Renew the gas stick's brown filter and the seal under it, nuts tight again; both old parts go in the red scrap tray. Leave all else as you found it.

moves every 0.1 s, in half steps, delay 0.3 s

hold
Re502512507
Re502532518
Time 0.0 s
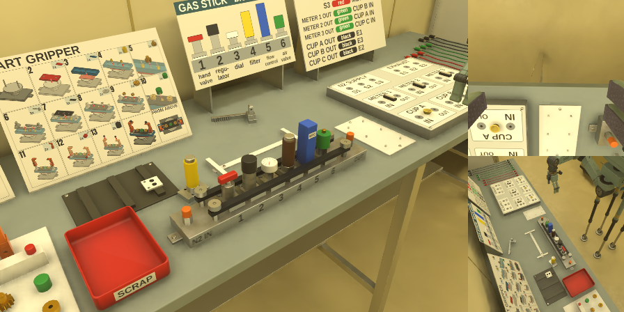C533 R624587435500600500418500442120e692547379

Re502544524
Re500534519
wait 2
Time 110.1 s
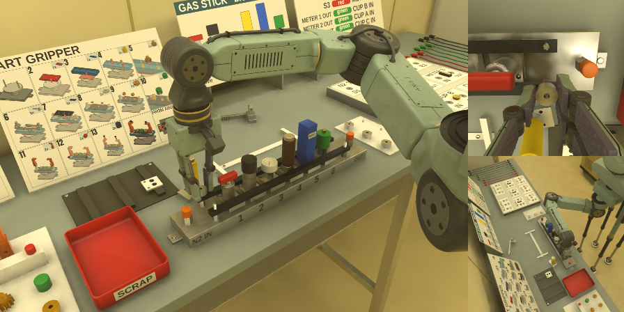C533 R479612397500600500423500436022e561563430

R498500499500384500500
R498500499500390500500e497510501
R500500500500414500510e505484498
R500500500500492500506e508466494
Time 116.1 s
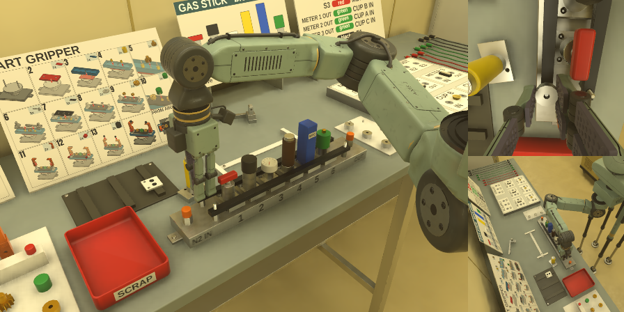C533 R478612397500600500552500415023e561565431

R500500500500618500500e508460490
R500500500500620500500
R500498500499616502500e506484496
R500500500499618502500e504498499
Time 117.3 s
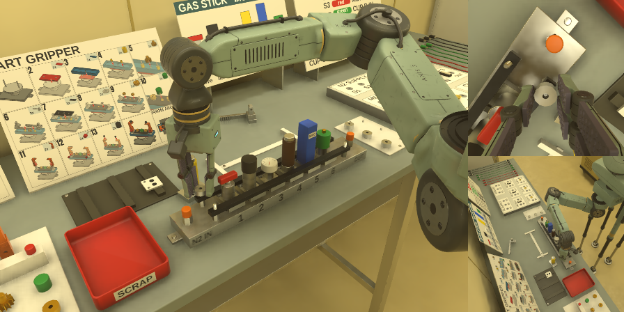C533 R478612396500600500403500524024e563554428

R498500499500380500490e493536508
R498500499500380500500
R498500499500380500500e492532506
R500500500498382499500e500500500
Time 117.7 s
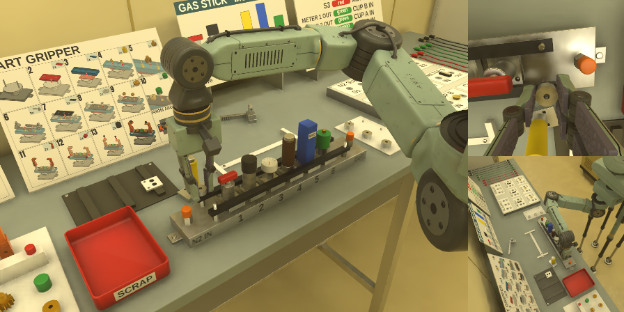C533 R478612397500600500418500443022e562561430

R500500500500382500500e503490499
R500496500500384500500
R500492500500390500500e501492498
R500494500500430500500e506476496
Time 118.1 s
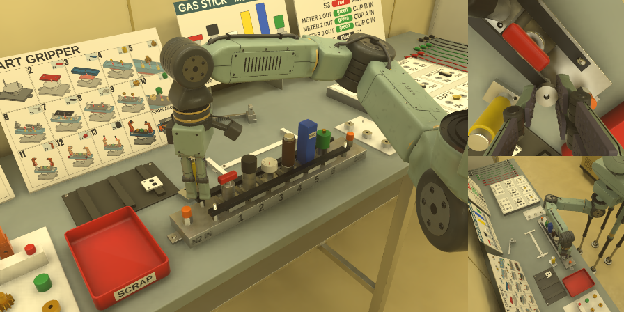C533 R478612397500600500495500400022e560566431

hold
R500500500500496500500
hold
R500496500
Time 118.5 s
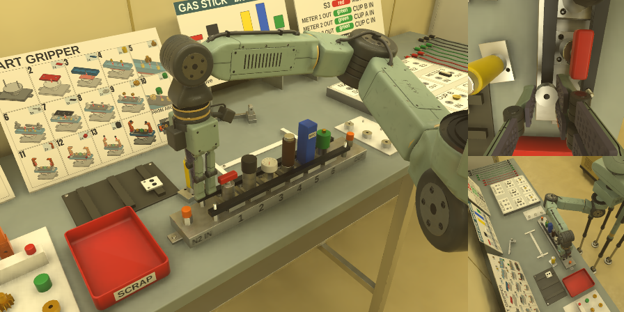C533 R478611397500600500563500422022e561564431

R500480500
R500462500
R507440505e503468492
R517426512e518460491
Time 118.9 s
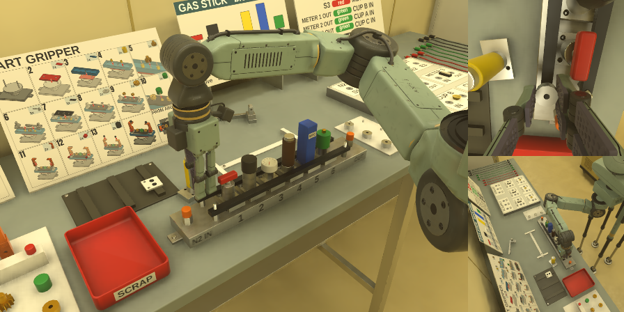C533 R478611397500600500564500423022e561564431

R546436531e547474498
R574454549e585474498
R592468564500502500500e611470492
R596476565e610488490
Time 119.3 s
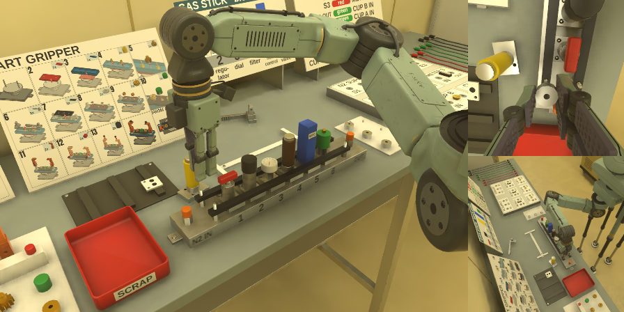C533 R480598398500600500564500423022e562558429

R596480565e605498486
R599480569e607484472
R599482569499502497500e600490469
R598486566e593492465
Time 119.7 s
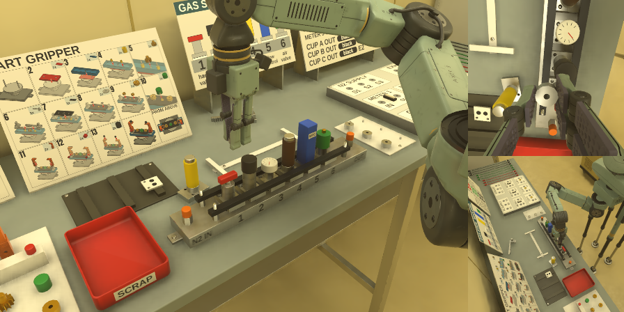C533 R498590410499600500563501423022e584554428

R601494569e593494458
R599498569e582504461
R597502568e575500456
R595508567501502498500e567494454
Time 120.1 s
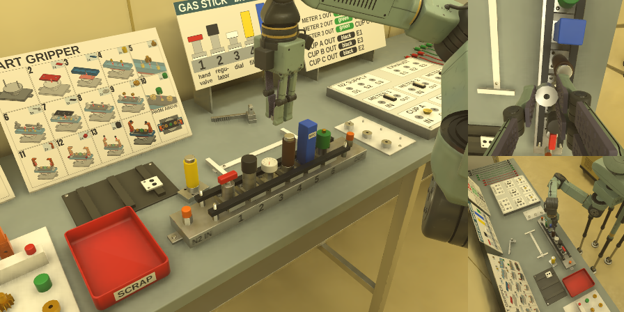C533 R520586425500600499563500422022e607552421

R594522565e559516464
R594538565e555518464
R591548562e550510460
R591552562502502501500e544518467
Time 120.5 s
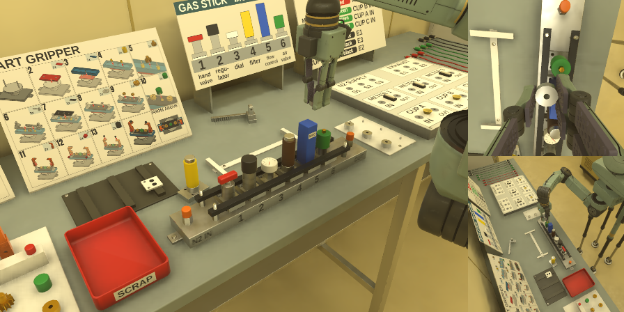C533 R542587440500600499562500422022e624552412

R587552560502502501500e538534477
R588552563e531538483
R588554563e527536484
R583556559503502499500e521536488
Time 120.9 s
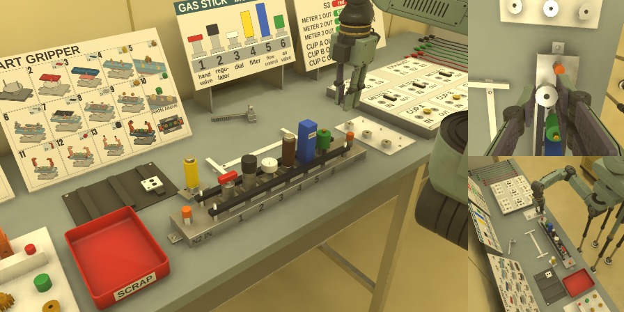C533 R563597454500600499562500421022e635556404

R579562553e518540491
R570566548e512536496
R547554536
R525536519
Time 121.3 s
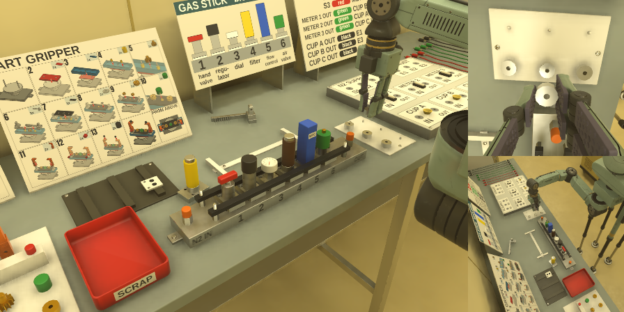C533 R582608467499600499561500421022e641565401

R510524508
R501518503
R497516501
R500514500
